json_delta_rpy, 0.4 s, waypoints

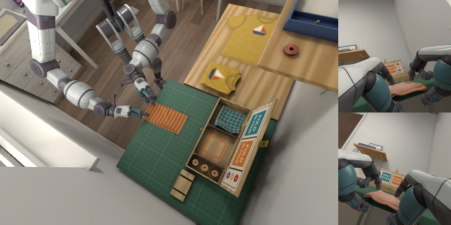R 562 -266 806, 56 57 -60, 60 22 77, 33, tips 21 21 153, 21 95 155, 9 54 93. L 535 -193 810, 80 -18 -57, -60 -23 -77, 33, tips 21 -21 153, 21 -95 155, 9 -55 92. Base. Camera 990 -231 1666, -36 9 -93, 63 76 -17

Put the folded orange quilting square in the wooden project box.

{"right": {"position": {"x": 17.8, "y": 8.3, "z": -7.4}, "rotation": {"roll": -0.2, "pitch": 0.2, "yaw": 0.1}, "grip": 0.27, "thumb": {"thumb_x": 0.2, "thumb_y": 0.4, "thumb_z": 0.0}, "index": {"index_x": 0.0, "index_y": 0.1, "index_z": 0.0}, "middle": {"middle_x": -0.1, "middle_y": -0.3, "middle_z": -0.3}}, "left": {"position": {"x": 17.9, "y": 8.5, "z": -9.3}, "rotation": {"roll": 0.2, "pitch": 0.0, "yaw": 0.3}, "thumb": {"thumb_x": 0.1, "thumb_y": 0.1, "thumb_z": 0.0}, "index": {"index_x": 0.1, "index_y": 0.7, "index_z": 0.0}, "middle": {"middle_x": 0.0, "middle_y": -0.1, "middle_z": -0.7}}, "base": {"forward": -0.1, "left": 0.1, "turn_left": 0.0}}
